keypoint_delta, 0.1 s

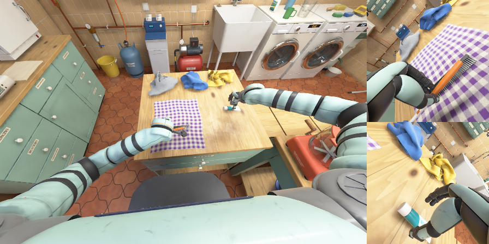R 286 551 471, 0 100 0, -3 0 100, 58, tips 13 4 105, 18 73 105, 3 76 105. L -66 549 298, 4 100 0, 13 0 -99, 6, tips 12 -26 105, 17 -45 105, 3 -44 106. Base. Head -6 54. Camera 1425, 0 85 53, 100 -1 0

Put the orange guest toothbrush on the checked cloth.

R502512500500500505500500496t500501500i500499500m500499500 L530510502495501507496501494t500489497i500506498m501506497
